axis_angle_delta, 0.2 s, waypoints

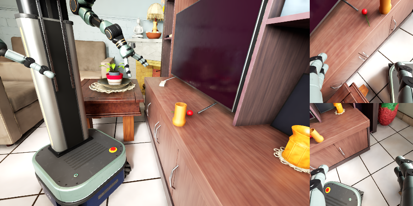R 302 -250 254, 67 31 -68, 33 -94 -10, 126, tips 0 -75 146, 12 74 147, -12 74 147. L 192 302 217, 51 27 -82, -3 -94 -34, 126, tips 0 75 145, 12 -74 147, -12 -74 147. Camera 740 -346 346, -50 78 -37, 83 56 5

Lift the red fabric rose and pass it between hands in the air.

right position: 0.0 0.0 0.0; thumb: 0.0 0.1 0.0; index: 0.0 -0.1 0.0; middle: 0.0 -0.1 0.0
left position: 0.0 0.0 0.0; thumb: 0.0 -0.1 0.0; index: 0.0 0.1 0.0; middle: 0.0 0.1 0.0
